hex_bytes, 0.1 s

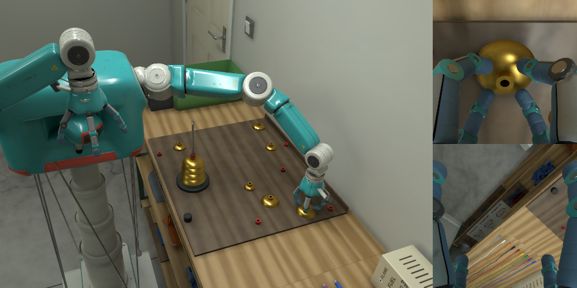R -273 544 761, 0 100 0, 94 0 34, 126, tips 0 -73 123, 72 0 123, 0 72 123, -72 0 123. L 347 961 957, 0 100 0, -41 0 -91, 36, tips 0 25 123, 24 0 123, 0 -24 123, -25 0 123. Base. Camera 998, 2 60 80, 100 -3 0

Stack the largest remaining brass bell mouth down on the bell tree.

8008008008008008000008008008008008008008008008008008008007FC7FA807800800800BC68007D68007F18007FC80081F8008218007F9800800800
